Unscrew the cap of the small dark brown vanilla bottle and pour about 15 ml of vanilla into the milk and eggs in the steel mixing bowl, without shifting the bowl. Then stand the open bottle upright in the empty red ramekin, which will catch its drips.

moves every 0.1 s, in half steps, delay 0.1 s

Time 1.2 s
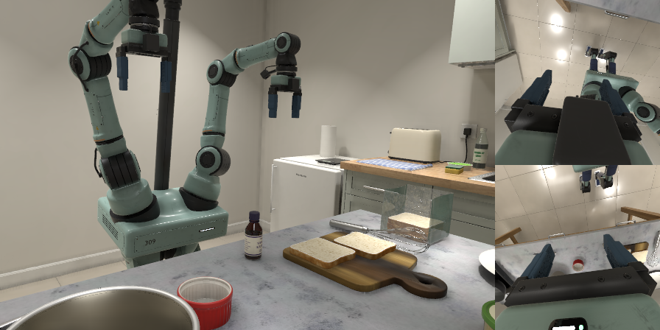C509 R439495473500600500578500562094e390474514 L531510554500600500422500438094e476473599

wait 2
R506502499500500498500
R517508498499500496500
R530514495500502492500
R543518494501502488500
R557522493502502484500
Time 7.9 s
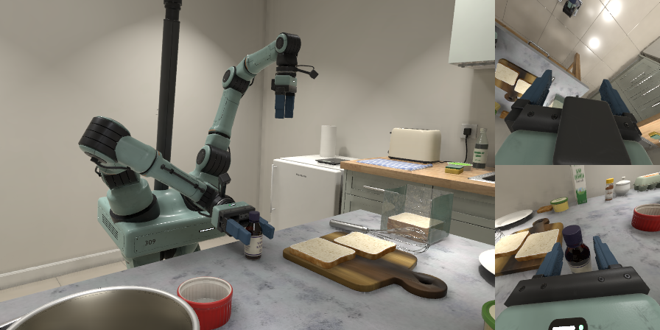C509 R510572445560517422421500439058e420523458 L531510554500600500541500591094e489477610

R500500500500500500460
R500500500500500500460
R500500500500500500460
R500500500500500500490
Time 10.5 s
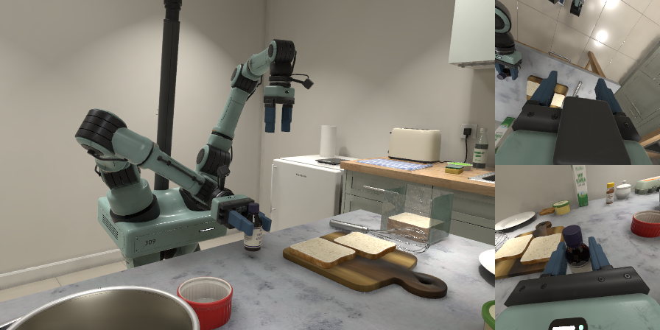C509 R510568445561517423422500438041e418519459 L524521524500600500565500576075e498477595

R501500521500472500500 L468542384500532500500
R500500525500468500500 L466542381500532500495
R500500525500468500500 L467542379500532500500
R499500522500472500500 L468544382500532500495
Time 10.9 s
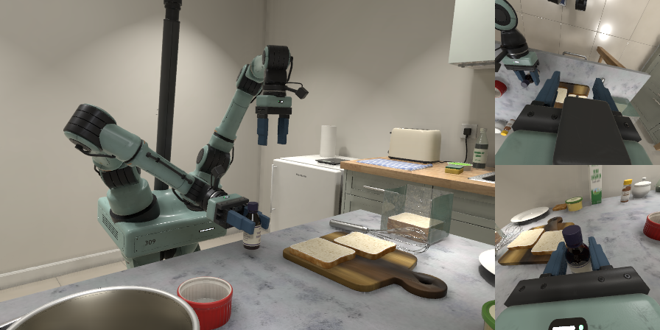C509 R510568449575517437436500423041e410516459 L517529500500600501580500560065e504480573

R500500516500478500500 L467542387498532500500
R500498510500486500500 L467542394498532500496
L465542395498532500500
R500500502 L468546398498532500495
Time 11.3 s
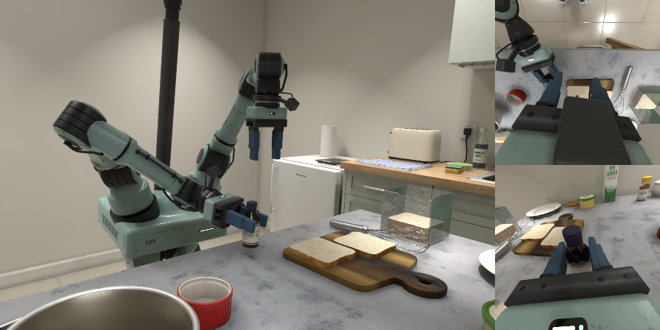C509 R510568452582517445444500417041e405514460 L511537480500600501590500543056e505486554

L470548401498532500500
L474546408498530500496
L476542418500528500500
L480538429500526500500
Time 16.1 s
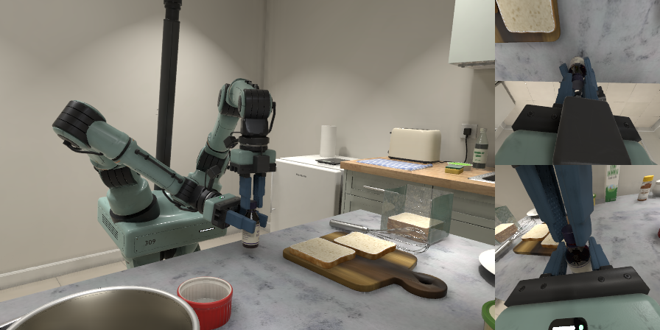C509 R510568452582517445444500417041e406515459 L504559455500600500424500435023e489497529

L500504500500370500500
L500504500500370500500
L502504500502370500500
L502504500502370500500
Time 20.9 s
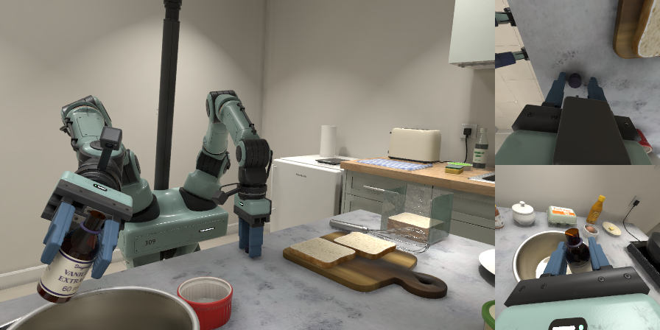C509 R456543340524528407420451465041e409512461 L504586456500600500542500409045e482502523

R495510497495500546500 L499460504
R496510499496500544500 L502440511
R496512501495500538500 L508426529
R496508501497500530500 L513418548
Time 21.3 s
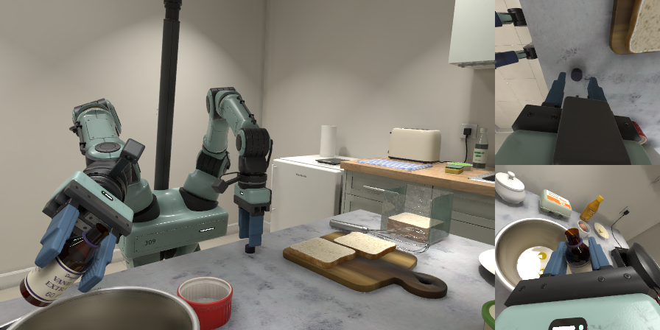C509 R455545339515531406439428467041e415513461 L504577458500600500542500409045e482498526

R496504501497500522500 L518418570
R500502502499500514500 L521420585
L525424594
L527426597
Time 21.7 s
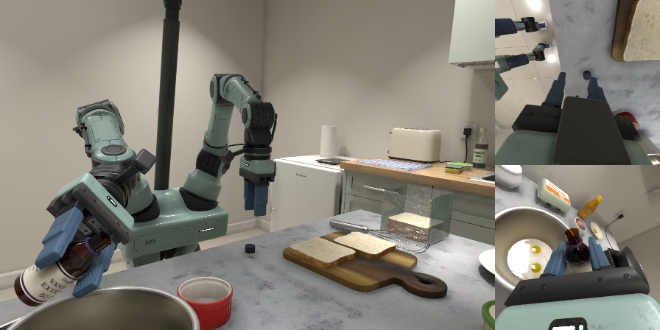C509 R455546340511531406447421468041e417513461 L508562472500600500542500409045e485486541

L524432590
L520440581
L517456559
L513470540
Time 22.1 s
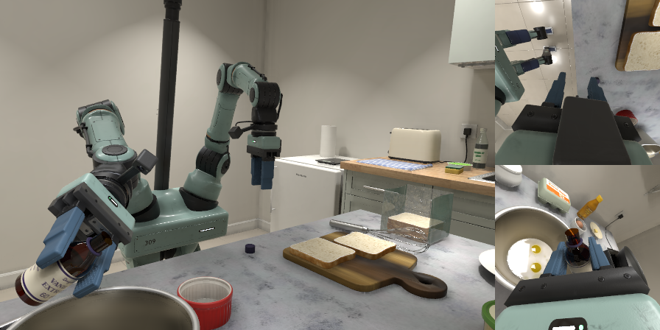C509 R455546340511531406447421468041e417513461 L511552485500600499542500409045e488480553

L508484520
hold
hold
hold
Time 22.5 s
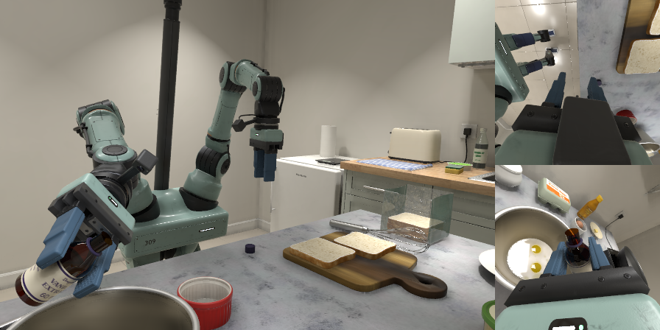C509 R455546340511531406447421468041e417513461 L513549489500600500542500409045e489478559

R500500500499500504500
R500500500500500510500
R498502500498500518500
R498504500498500526500
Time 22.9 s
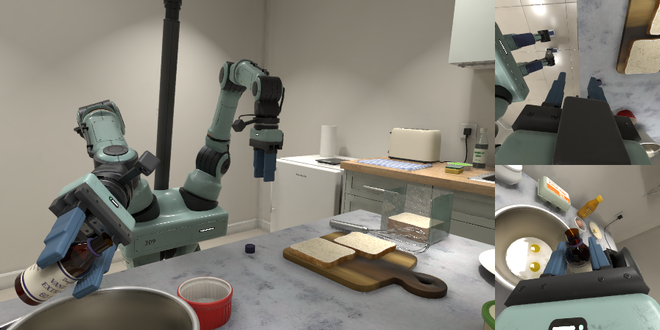C509 R455546340510531406450419468041e417513461 L513549489500600500542500409045e489478559

R498506500496500534500
R500506500495500538500
R500504500495500540500
R498500500495500538500
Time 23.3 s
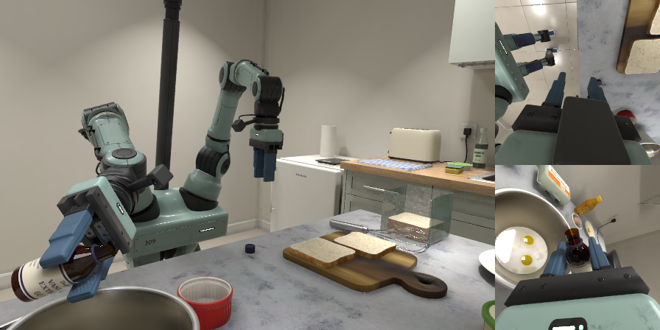C509 R455547339503530405471409471041e420515461 L513549489500600500542500409045e489478559

R498498500496500534500
R498496500498500528500
R496494499498500524500
R496492499497500522500
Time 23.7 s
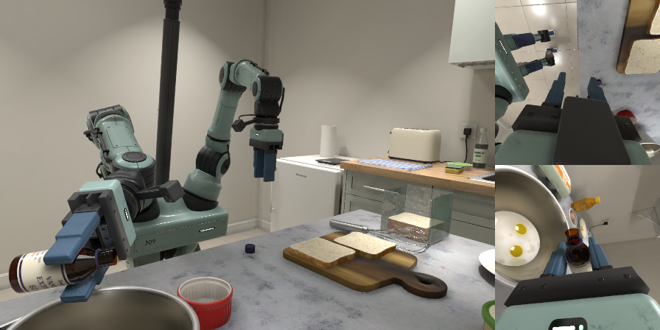C509 R454547339498528404488405472041e422516461 L513549489500600500542500409045e489478559

R498490501497500520500
R500492502498500518500
R500492502499500514500
hold
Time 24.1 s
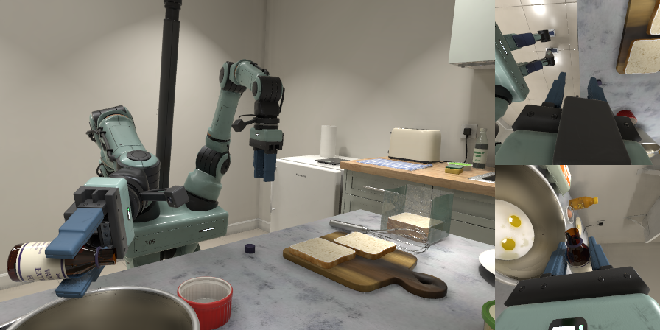C509 R454545339495526404500404474041e424516462 L513549489500600500542500409045e489478559

R500498500499500504500
hold
hold
hold
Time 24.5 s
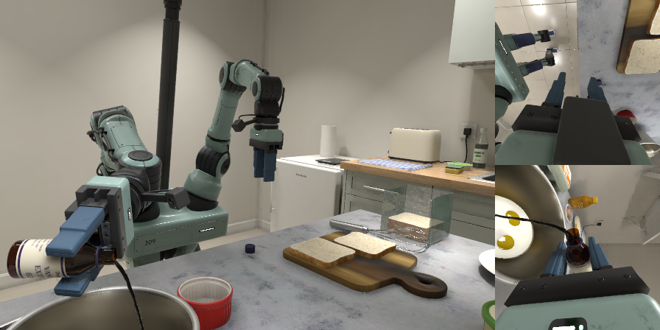C509 R454545339494526404502403474041e424516462 L513549489500600500542500409045e489478559

hold
hold
hold
hold
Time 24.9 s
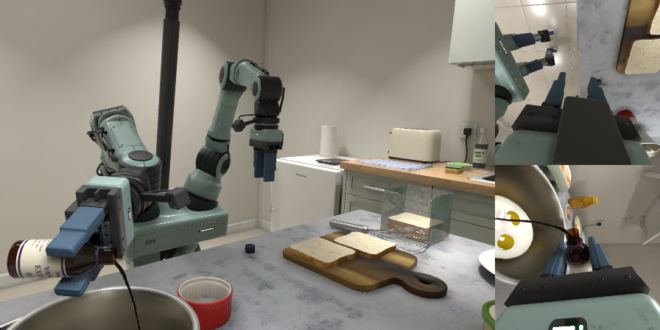C509 R454545339494526404502403474041e424516462 L513549489500600500542500409045e489478559

hold
hold
hold
hold
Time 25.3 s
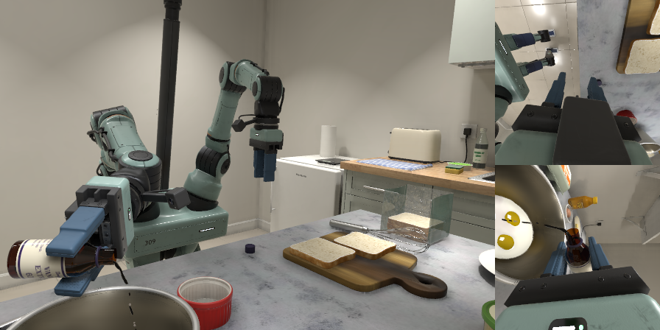C509 R454545339494526404502403474041e424516462 L513549489500600500542500409045e489478559

hold
hold
hold
hold
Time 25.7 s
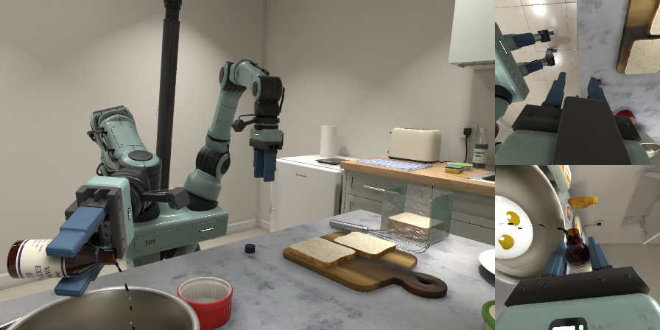C509 R454545339494526404502403474041e424516462 L513549489500600500542500409045e489478559

hold
hold
hold
hold
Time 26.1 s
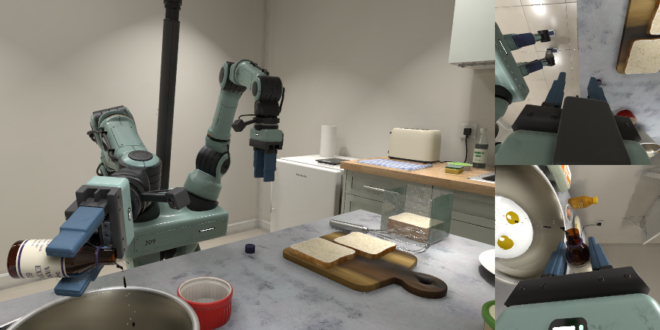C509 R454545339494526404502403474041e424516462 L513549489500600500542500409045e489478559

R500500500500500498500
R502502500500500492500
R502506500502500484500
R502510500504500476500
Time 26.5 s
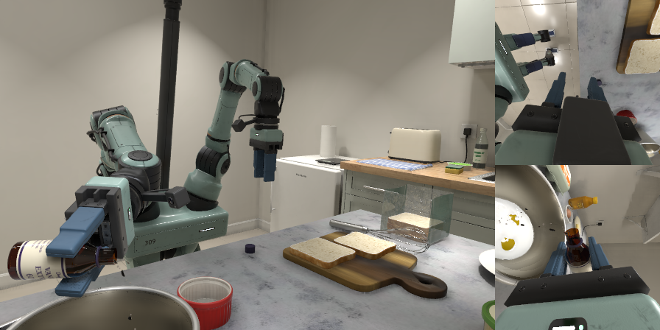C509 R454545339495526404499403474041e424516462 L513549489500600500542500409045e489478559

R502512500503500468500
R502512500505500460500
R504506501505500454500
R504500499505500452500
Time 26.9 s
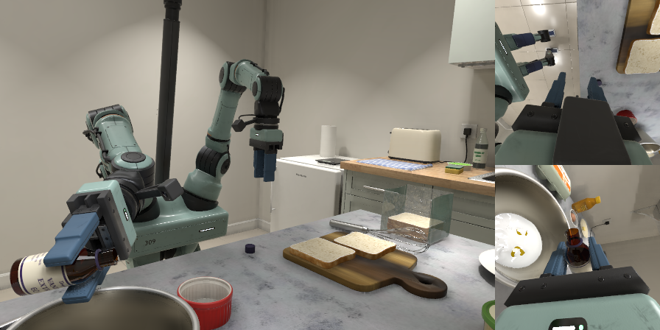C509 R455548340501529404479407471041e422516461 L513549489500600500542500409045e489478559

R504494499506500448500
R506490501507500444500
R504484501506500440500
R506484501506500440500
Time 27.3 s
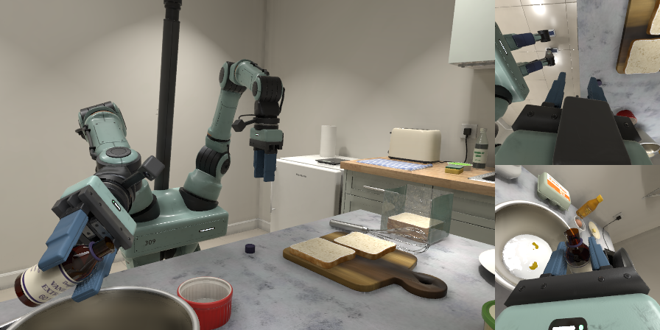C509 R455546339511531406449420468041e418514461 L513549489500600500542500409045e489478559

R507484504506500440500
R511482507507500442500
R518480512506498440500
R521480517506500440500
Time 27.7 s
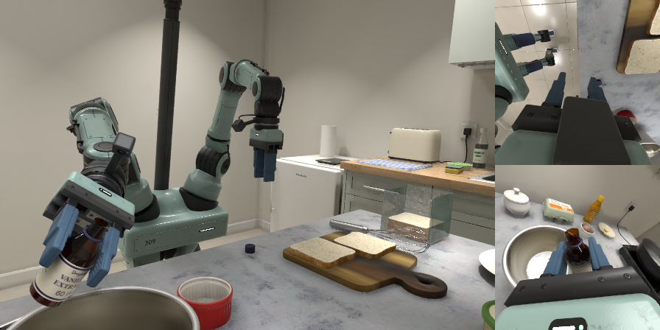C509 R457544340522529407424445465041e413512461 L513549489500600500542500409045e489478559

R522480520506500440500
R524478520508500440500
R522480520506500446500
R520482519505500452500
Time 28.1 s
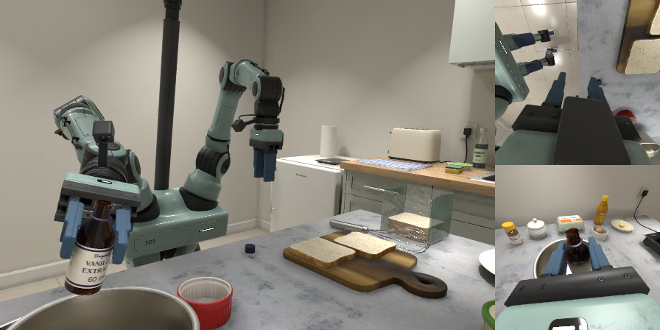C509 R461540344532523408409479463041e405512461 L513549489500600500542500409045e489478559

R515488514502500464500
R508492508502500476500
R503494503501500488500
R502498500
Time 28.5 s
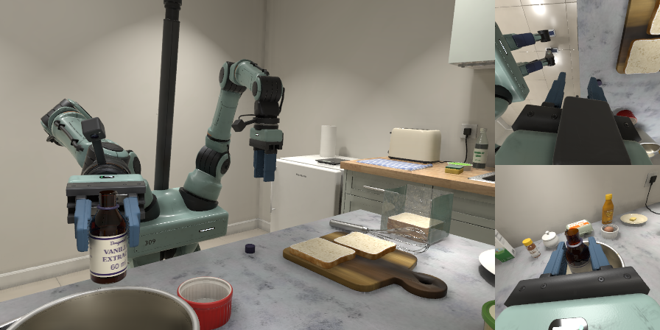C509 R463538346536517408407500463041e399514460 L513549489500600500542500409045e489478559

hold
hold
hold
hold
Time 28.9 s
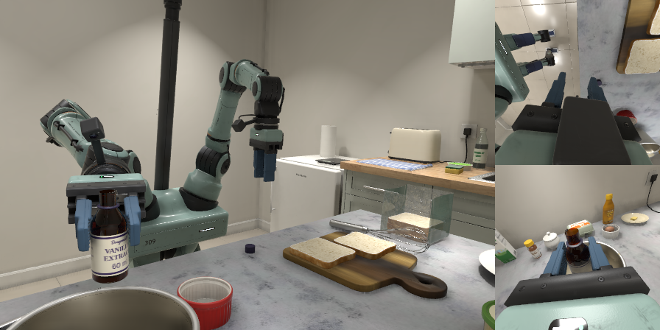C509 R464538346536517408407500463041e399515460 L513549489500600500542500409045e489478559

hold
hold
hold
hold
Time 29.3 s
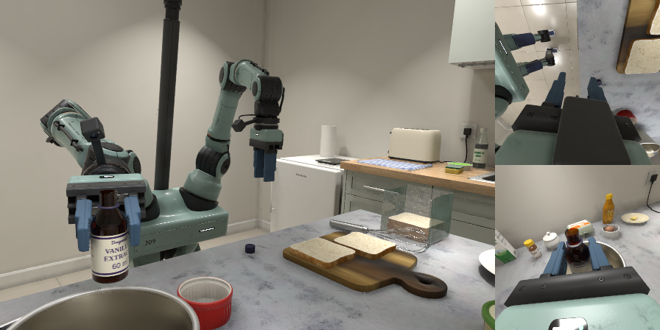C509 R464538346536517408407500463041e399515460 L513549489500600500542500409045e489478559

hold
hold
hold
hold
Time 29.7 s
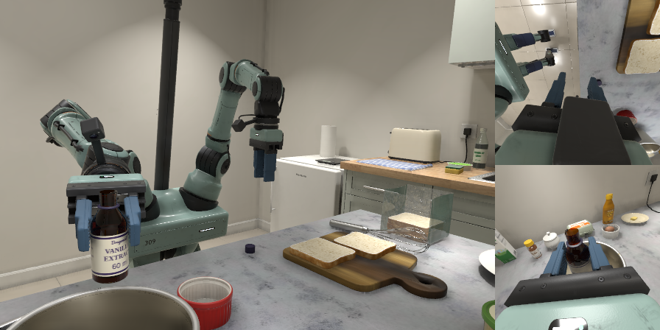C509 R464538346536517408407500463041e399515460 L513549489500600500542500409045e489478559

hold
hold
hold
hold
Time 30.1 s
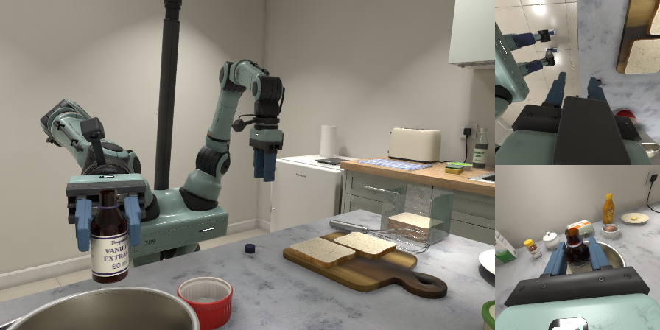C509 R464538346536517408407500463041e399515460 L513549489500600500542500409045e489478559

hold
hold
hold
hold
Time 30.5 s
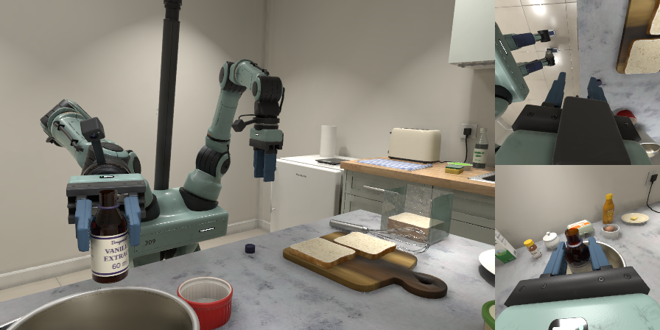C509 R464538346536517408407500463041e399515460 L513549489500600500542500409045e489478559

hold
hold
hold
hold
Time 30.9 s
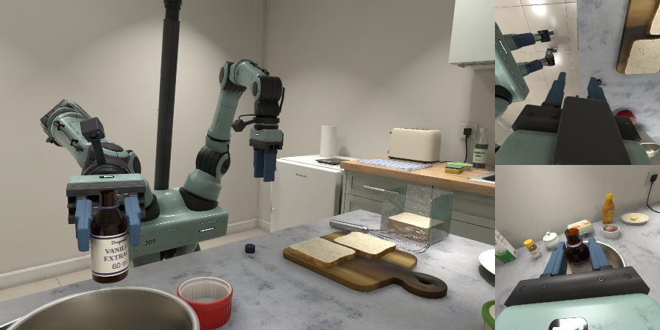C509 R464538346536517408407500463041e399515460 L513549489500600500542500409045e489478559

hold
hold
hold
hold
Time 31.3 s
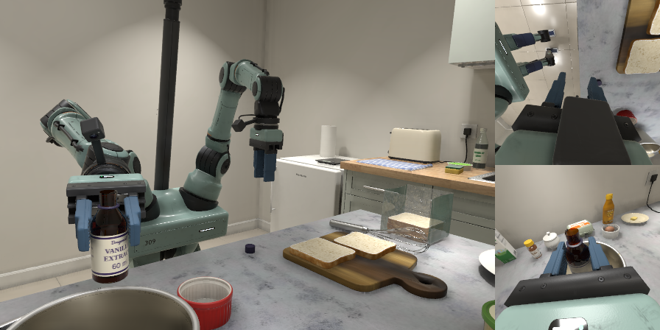C509 R464538346536517408407500463041e399515460 L513549489500600500542500409045e489478559

hold
hold
hold
hold
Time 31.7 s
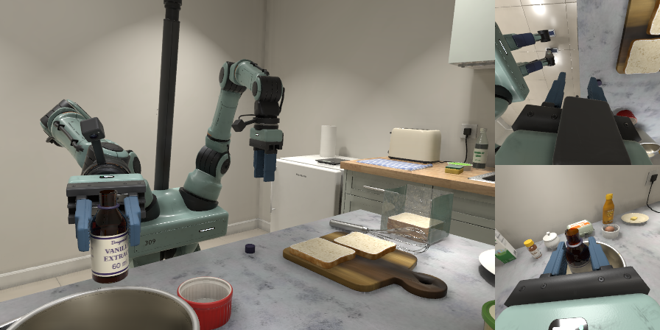C509 R464538346536517408407500463041e399515460 L513549489500600500542500409045e489478559

hold
hold
hold
hold
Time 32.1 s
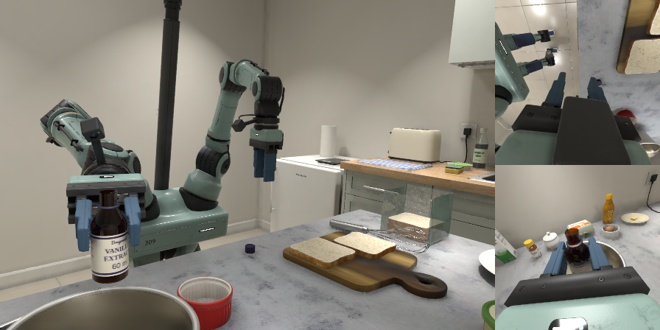C509 R464538346536517408407500463041e399515460 L513549489500600500542500409045e489478559

hold
hold
hold
hold
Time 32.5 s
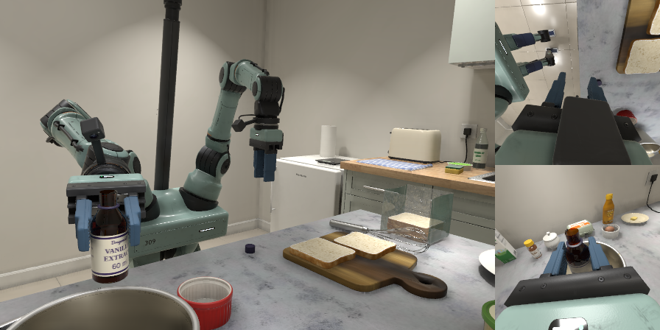C509 R464538346536517408407500463041e399515460 L513549489500600500542500409045e489478559

hold
hold
hold
hold
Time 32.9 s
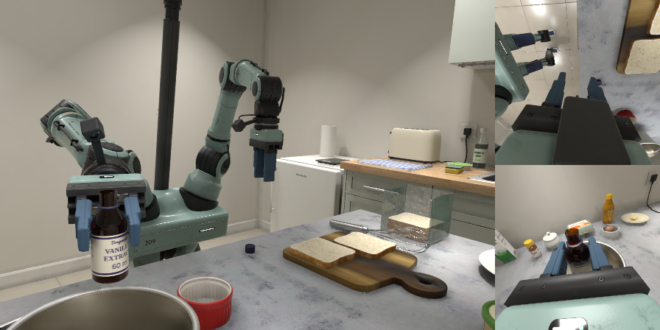C509 R464538346536517408407500463041e399515460 L513549489500600500542500409045e489478559

hold
hold
hold
hold
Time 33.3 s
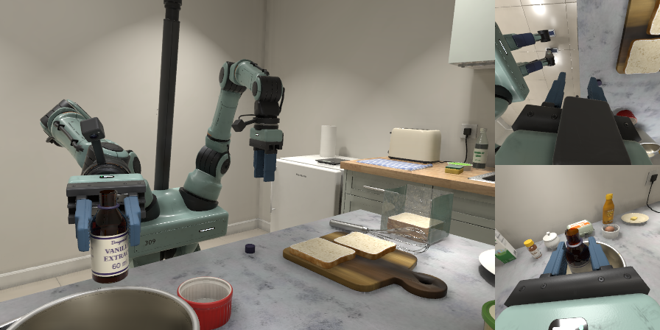C509 R464538346536517408407500463041e399515460 L513549489500600500542500409045e489478559

hold
hold
hold
hold
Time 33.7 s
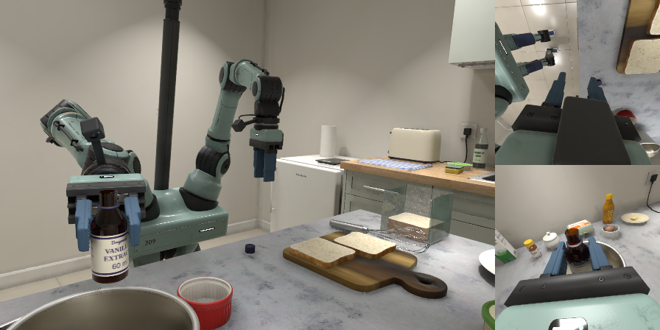C509 R464538346536517408407500463041e399515460 L513549489500600500542500409045e489478559

hold
hold
hold
hold
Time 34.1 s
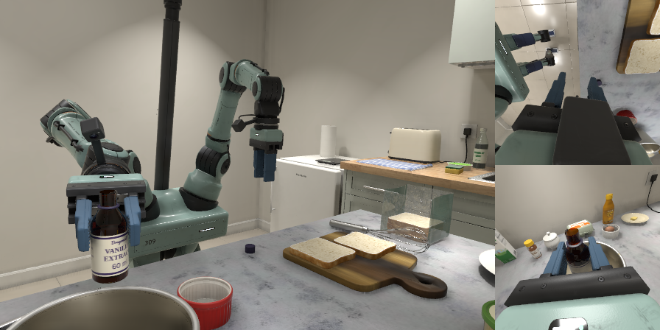C509 R464538346536517408407500463041e399515460 L513549489500600500542500409045e489478559

hold
hold
hold
hold
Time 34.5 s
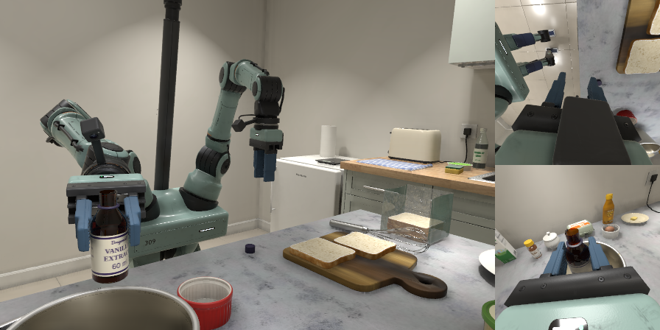C509 R464538346536517408407500463041e399515460 L513549489500600500542500409045e489478559

hold
hold
hold
hold
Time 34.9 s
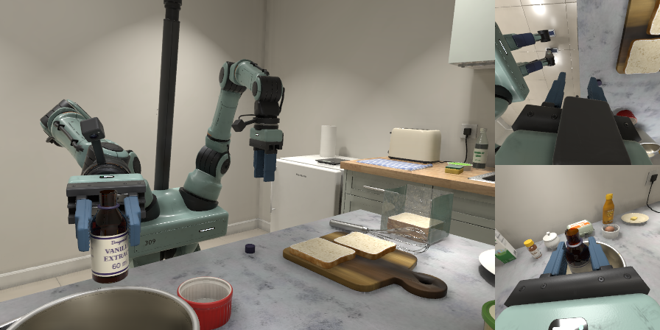C509 R464538346536517408407500463041e399515460 L513549489500600500542500409045e489478559

hold
hold
hold
hold
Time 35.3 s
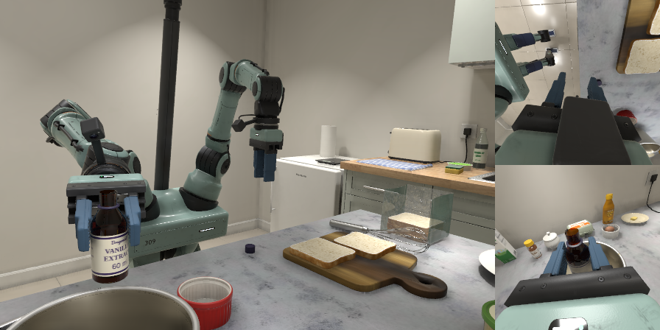C509 R464538346536517408407500463041e399515460 L513549489500600500542500409045e489478559

hold
hold
hold
hold
